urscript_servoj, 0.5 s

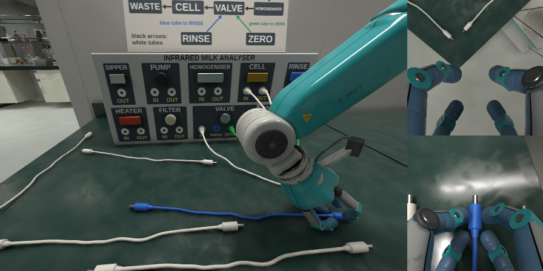R joints 86 30 -113 99 -95 94 141, 364 -260 19, -10 -70 -71, -64 59 -50, 21, tips 0 -17 124, 18 0 123, 0 17 123, -17 0 123. L joints 93 87 -62 126 -62 98 -27, 330 300 334, 0 0 -100, 0 -100 0, 40, tips 0 27 123, 27 0 123, 0 -27 123, -27 0 123. Torso joints 434. Base. Head -5 26. Camera 168 -7 278, 90 -7 -44, -8 -100 0
servoj([1.4974, 0.5230, -1.9723, 1.7263, -1.6509, 1.6492, 2.4524]) # right
rq_move(213) # right
set_thumb([0.000, -0.017, 0.124]) # right
set_index([0.018, 0.000, 0.123]) # right
set_middle([0.000, 0.017, 0.123]) # right
set_ring([-0.017, 0.000, 0.123]) # right
servoj([1.6317, 1.5174, -1.0734, 2.2011, -1.0829, 1.7181, -0.4630]) # left
rq_move(174) # left
set_thumb([0.000, 0.027, 0.123]) # left
set_index([0.027, 0.000, 0.123]) # left
set_middle([0.000, -0.027, 0.123]) # left
set_ring([-0.027, 0.000, 0.123]) # left
set_torso([0.434])
set_base([0.000, 0.000, 0.0000])
set_head([-0.0790, 0.4515])

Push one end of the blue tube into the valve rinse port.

rq_move(255) # right
set_thumb([0.000, -0.006, 0.124]) # right
set_index([0.007, 0.000, 0.124]) # right
set_middle([0.000, 0.008, 0.123]) # right
set_ring([-0.009, 0.000, 0.123]) # right
rq_move(173) # left
set_head([-0.0811, 0.4502])
